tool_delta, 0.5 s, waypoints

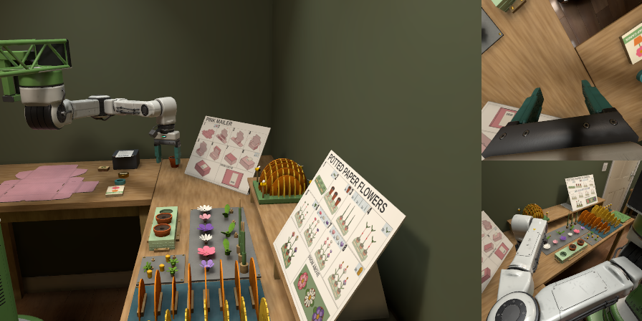R -307 513 1713, 0 100 -1, -96 0 28, 75. Base. Camera 1445, 0 29 96, 100 1 0

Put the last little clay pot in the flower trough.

R312573516500500500500 B500500500
